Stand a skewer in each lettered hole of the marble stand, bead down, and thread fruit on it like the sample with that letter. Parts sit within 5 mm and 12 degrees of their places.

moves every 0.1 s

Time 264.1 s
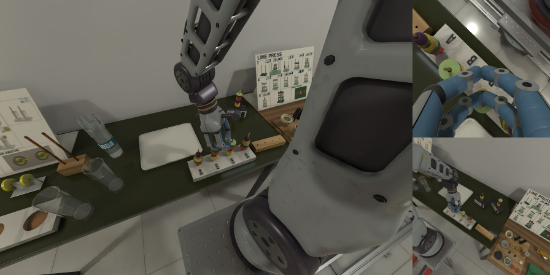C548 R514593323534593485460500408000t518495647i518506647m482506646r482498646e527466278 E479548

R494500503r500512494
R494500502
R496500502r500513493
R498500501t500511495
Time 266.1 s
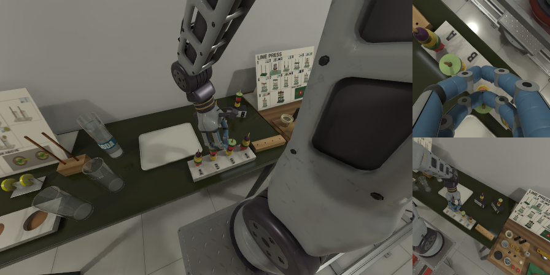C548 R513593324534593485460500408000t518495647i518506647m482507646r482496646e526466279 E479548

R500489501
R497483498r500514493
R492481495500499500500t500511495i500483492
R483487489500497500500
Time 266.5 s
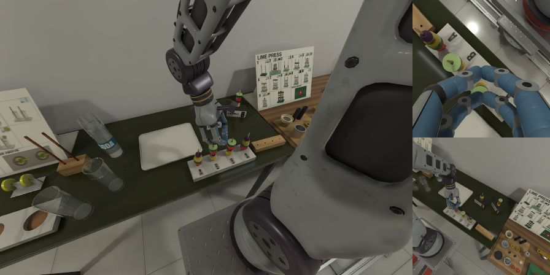C548 R510586323534593486461500408000t518495647i518506647m482507646r482496646e529465274 E479548

R477495486500496500500i500484492
R476503486500496500500t500510495r500513493
R479509489499496500500
R487515493499497500500
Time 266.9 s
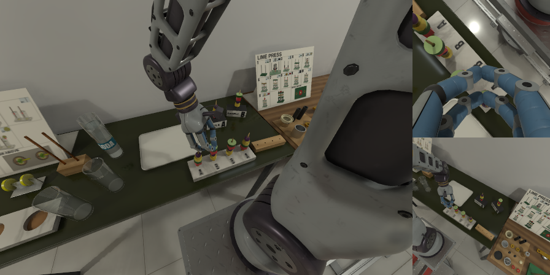C548 R501588317535593488467500406000t518495647i518506647m482507646r482496646e526466273 E479548

R495518496r500514493
R499515498t500511495i500483492
R500510500
Rt500510495i500484492
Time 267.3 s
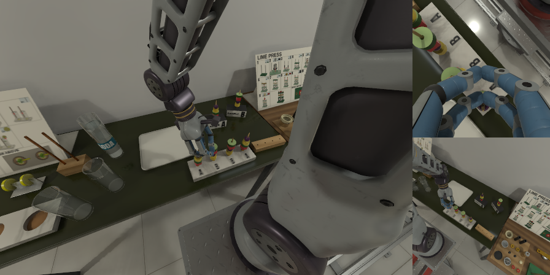C548 R500594317536593488468500405000t518495647i518506647m482507646r482496646e522467277 E479548

Rr500513493
hold
Ri500483492r500514493
Rt500511495
hold
Rt500510495i500484492
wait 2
R498500501i500483492
R495499502t500511495
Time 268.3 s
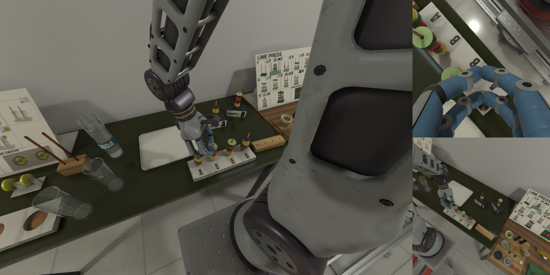C548 R500594317535593488468500405000t518495647i518506647m482507646r482496646e522467277 E479548

R493499503
R492500503t500510495i500484492
R493501503r500513494
R495500502r500514493
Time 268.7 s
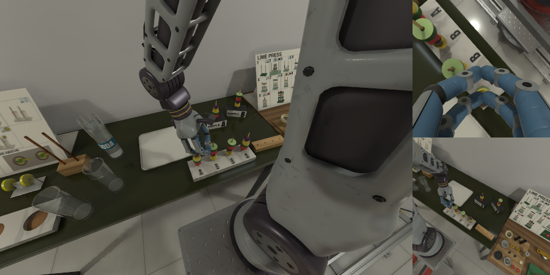C548 R497594318535593488468500405000t518495647i518506647m482507646r482496646e520467279 E479548

R497500501
hold
hold
Rr500512494
R501500500
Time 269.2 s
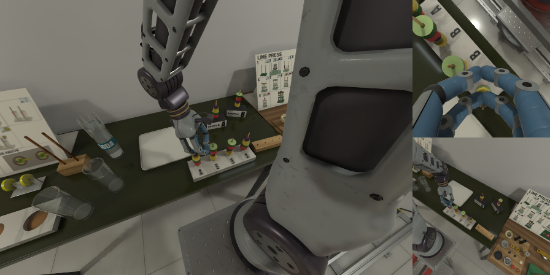C548 R496594319535593488468500405000t518495647i518506647m482507646r482497646e520467279 E479548

R502499499
R502499499
hold
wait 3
R500499500
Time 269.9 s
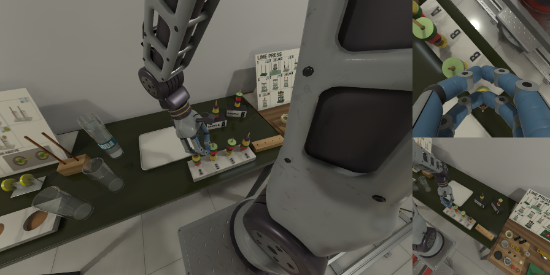C548 R497593318535593488468500405000t518495647i518506647m482507646r482497646e520467279 E479548

R500494500t500507496i500487493m500490495r500510495
R500486501t500496498i500500497m500501498r500497498
R500473501t500485500i500513499m500512500r500484500
R500464503t500483500i500517500m500515501r500481501
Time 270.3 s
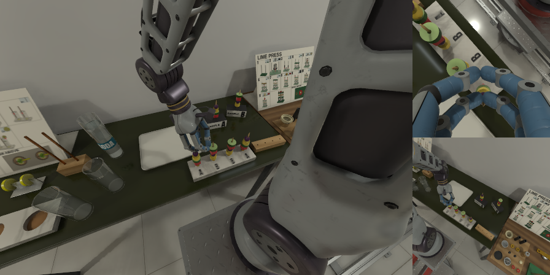C548 R497587319535593488468500405003t518490646i518508645m482510645r482492645e524466275 E479548

R500466513
R498474523
R497482528
R497488528
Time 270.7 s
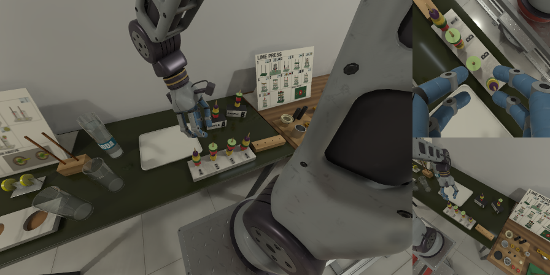C548 R496575327535593488468499405030t518477646i518523647m482522647r482477647e526466274 E479548

R498493522
R499496514
hold
R500500502
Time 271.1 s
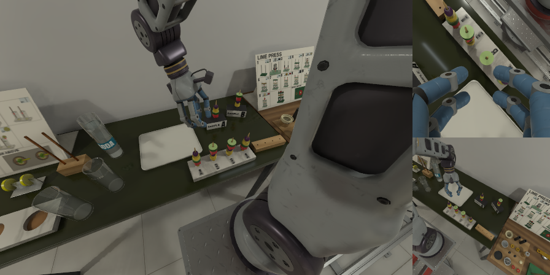C548 R496573333535593487468499405030t518477646i518523647m482523647r482477647e524466278 E479548

hold
hold
hold
R499498498t500503500i500497500m500496500r500504500
R498498495501501500500t500504500i500495500m500495500r500506500
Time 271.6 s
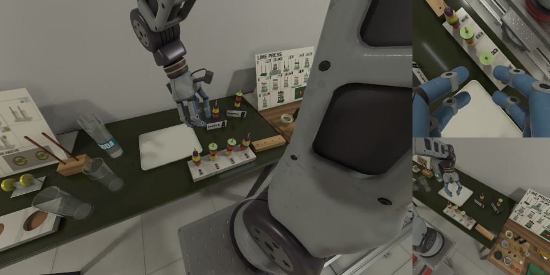C548 R495572333535593488467500405027t518478646i518522647m482521647r482479647e524466277 E479548

R495506488501504500500t500504500m500495500
R493517481500507500500t500504500i500495500m500495500r500506500
R492528477499510500500t500504500i500495500m500495500r500506500
R492535475500512500500t500504500i500495500m500495500r500506500
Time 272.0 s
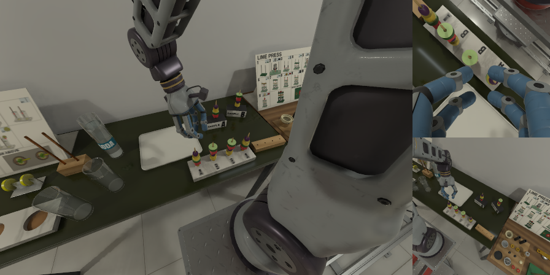C548 R492581325534593484457500410016t518484646i518516647m482515647r482486647e523467278 E479548

R493535482500510500500t500504501i500495500m500494500r500506500
R495530489500507501500t500504501i500495500m500494500r500506500
R497522496t500505500i500495500m500494500r500506500
R499513498t500506500i500495500m500494500r500506500
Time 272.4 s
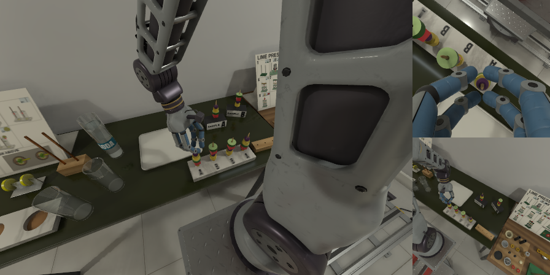C548 R490593320532593481449500414005t518489647i518510647m482508647r482493647e517469282 E479548

R500506500500500500500t500506500i500495500m500495500
Rt500505500i500495500r500503499
Rt500504498i500495498m500493497r500507497
Rt500507496i500489495m500488494r500512494
Rt500511494i500484492m500483491r500517491
Rt500511495m500483491r500517491
Rm500483492
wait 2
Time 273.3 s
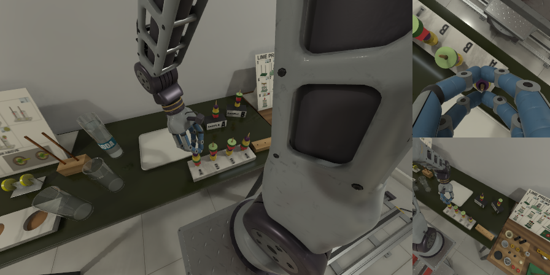C548 R490594320532593481449500414000t518495646i518506646m482505647r482495647e516469283 E479548

R502500498
R505500495
R506500495
R506500496
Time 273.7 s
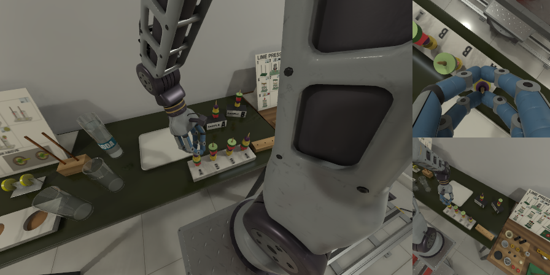C548 R492594319532593481449500414000t518495646i518506646m482505647r482495647e517468282 E479548

R505500497
R503500498
R502500499
hold
